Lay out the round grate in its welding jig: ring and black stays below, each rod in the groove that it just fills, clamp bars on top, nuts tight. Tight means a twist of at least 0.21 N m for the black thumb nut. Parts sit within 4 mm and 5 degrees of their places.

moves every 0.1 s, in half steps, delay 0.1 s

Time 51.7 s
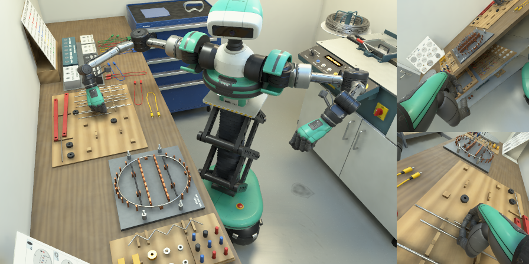C539 R387737582514596526533521408000t518537605i519552608m506544566r491540559l479540553e429672647 L595695464500600500597500525005t518468606i518439608m506456574r490459566l478461559e660667537

R529424455495500497500
R545452428495500497500m500501499r500501499l500501499
R556478410495500497500
R559492405492500498500
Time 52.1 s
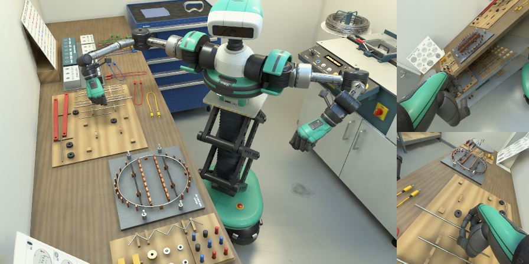C539 R393723573515596523533517407000t518537605i519552608m506544564r490541557l478541552e428671646 L596695464500600499597500525005t518468606i518439608m506456574r490459566l478461559e660667537

R559498403492500498500
R559500405493500496500
R561500405493500496500
R559498405492502498500e482498453
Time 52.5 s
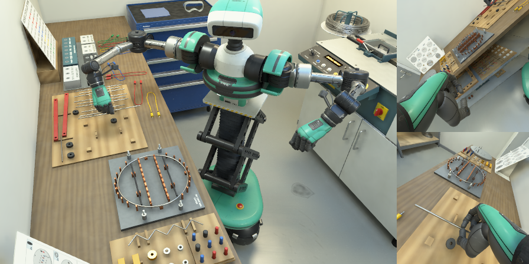C539 R407722550517597518533511406000t518537605i519552608m506545563r490542557l478541552e424672636 L595695464500600499597500525005t518468606i518439608m506456574r490459566l478461559e660667537

R559498403492502498500e485494449
R559498405492500498500e486496443
R561500405492500498500e488498438
R559500405492500498500e491498434
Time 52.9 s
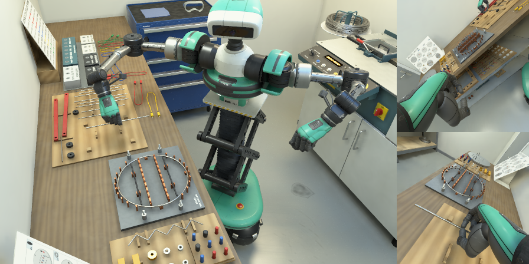C539 R418722531518597514533507406000t518537605i519552608m506545563r490542557l478541552e421671627 L595695464500600499597500525005t518468606i518439608m506456574r490459566l478461559e660666537

R559500405492500498500
R559498405492502498500
R559498405492502498500
R559500405492500498500
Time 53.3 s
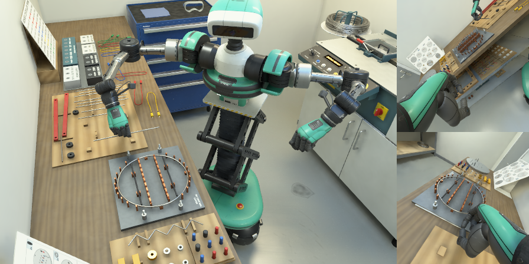C539 R431722511520598509533502406000t518537605i519552608m506545563r490542557l478541552e420671611 L595695464500600499597500525005t518468606i518439608m506456574r490459566l478461559e660666537

R559500405492500498500e511498416
R557498404490500498500e517496420
R557500404490502498500
R559506407492502498500
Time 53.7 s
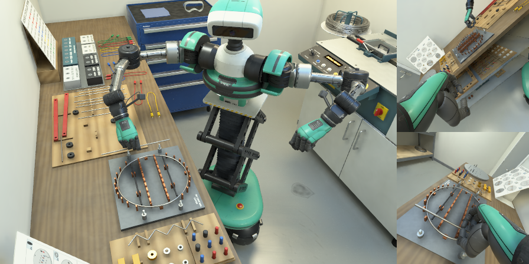C539 R444722490522597504533497406000t518537605i519552608m506545563r490542557l478541552e423671594 L595695464500600500597500525005t518468606i518439608m506456574r490459566l478461559e660667537

R555520412492500498500
R548530419492500498500
R534536440
R522532460496502501500e522512466
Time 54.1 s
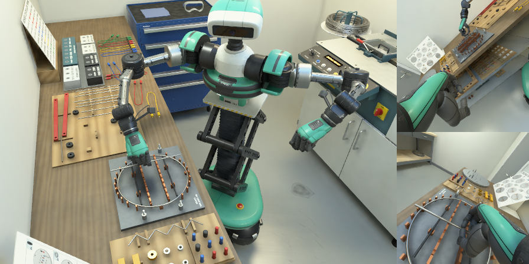C539 R458726469524597500533492406000t518537605i519552608m506545563r490542557l478541552e431676574 L595695464500600499597500525005t518468606i518439608m506456574r490459566l478461559e660666537

R511522478496502501500e513506480
R507512487e509506490
R504508493498500500500e506506493
R503506495
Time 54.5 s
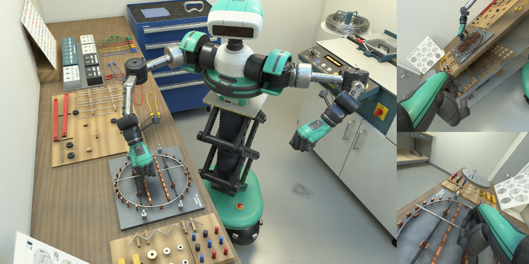C539 R460731464524597498532490406000t518537605i519552608m506545563r490542557l478541552e434677570 L595695464500600499597500525005t518468606i518439608m506456574r490459566l478461559e660666537

hold
hold
hold
hold
hold
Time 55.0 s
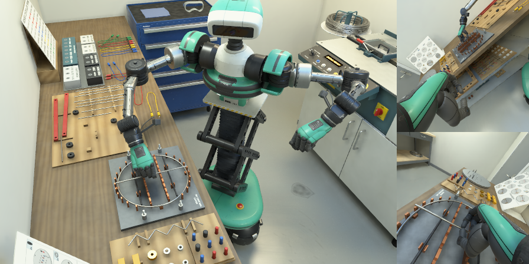C539 R460731464524597498533490406000t518537605i519552608m506545563r490542557l478541552e434677570 L595695464500600500597500525005t518468606i518439608m506456574r490459566l478461559e660666537

R503508495
R507516489
R506522491
R501520496
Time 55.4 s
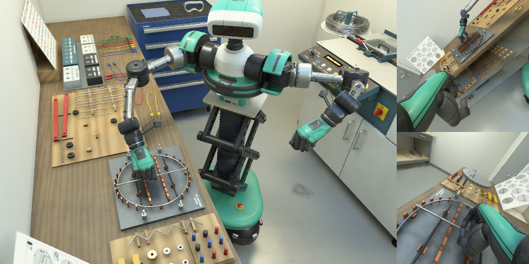C539 R461734463524597498532490406000t518537605i519552608m506545563r490542557l478541552e435678569 L595695464500600500597500525005t518468606i518439608m506456574r490459566l478461559e660666537

R500518500
R500512500
R500506500
R500504500t500502499i500497499r500501500
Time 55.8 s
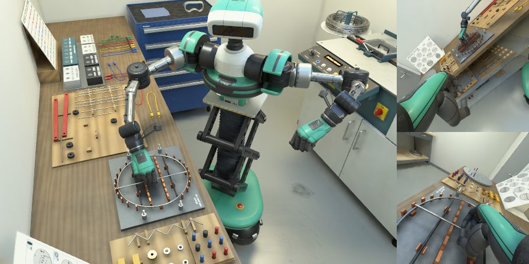C539 R461737462524597498533490406000t518537605i519552608m506545563r490542557l478541552e436681568 L595695464500600500597500525005t518468606i518439608m506456574r490459566l478461559e660666537

Rt500501500i500499500
Rt500499500i500501500r500499500
Rt500498500i500502500r500499500
Rt500498500i500503500
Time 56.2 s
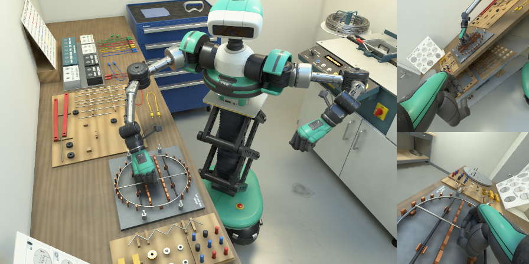C539 R461738462524597498533490406000t518536606i519553608m506545563r490541557l478541552e436681568 L595695464500600500597500525005t518468606i518439608m506456574r490459566l478461559e660666537

Rt500496500i499506500m500500502r500500501l500499501
Ri499507500m500499505r500498503l500499504
Rt500498501m500498507r500499506l500499503
Rm500499507r500499504l501498504
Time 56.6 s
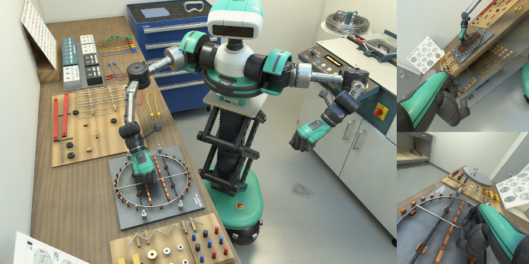C539 R461738462524597498532490406004t518533606i518560608m506543568r490540560l478540555e436681568 L595695464500600500597500525005t518468606i518439608m506456574r490459566l478461559e660666537

Rm500500505r500500503l501498503
Rm500501503r500500502l501499503
Rm500500502r500500502
Rm500500502r500500502l500500502
R500498502r500500502
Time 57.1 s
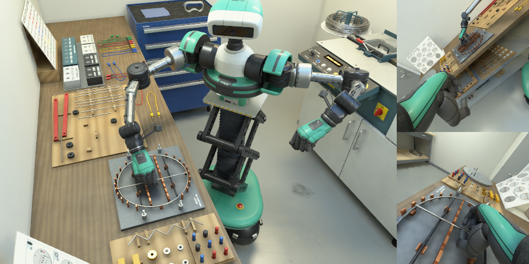C539 R461738462524597498532490406004t518533607i518561608m506543573r490540564l479539558e436681568 L595695464500600500597500525005t518468606i518439608m506456574r490459566l478461559e660666537

R500484502
R500464502
R493436511500500502500
R483422527501500504500e475452527
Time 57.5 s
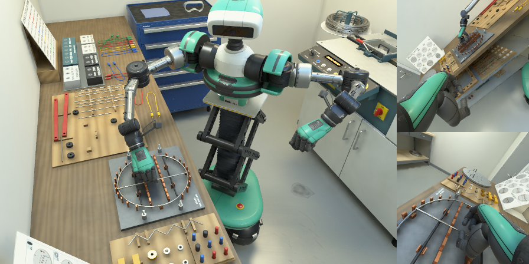C539 R461733463524597497532490406004t518533607i518561608m506543574r490540566l479538559e435679569 L595695464500600500597500525005t518468606i518439608m506456574r490459566l478461559e660666537

R465438555501500504500e463458555
R450468581501500504500e455478578
R442486591501500504500e457490587
R439498595501498504500e465496590
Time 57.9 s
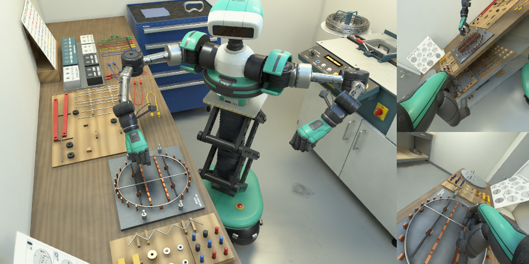C539 R453722475520598497532491406004t518533607i518561608m506543574r490540566l479538559e428672580 L596695464500600500597501525005t518468606i518439608m506456574r490459566l478461559e660666537

R440502593503498505500
R440500593503498505500
R439502595503500505500
R439502595501500504500
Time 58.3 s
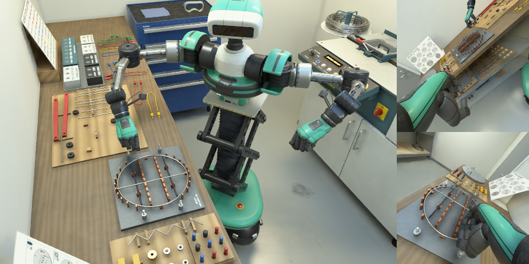C539 R440721495516599498533492406004t518533607i518561608m506543574r490540566l479538559e421671599 L595695464500600500597500525005t518468606i518439608m506456574r490459566l478461559e660666537

R439502595501498504500
R439502595503498505500
R439502595503498505500
R440502593503498505500
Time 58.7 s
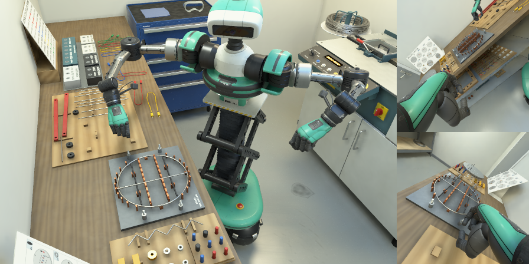C539 R427722515512599498534494406004t518533607i518561608m506543574r490540566l479538559e420672619 L595695464500600500597500525005t518468606i518439608m506456574r490459566l478461559e660666537

R440500593501500506500
R439500595501500504500
R439500595503498505500
R440500593503498505500
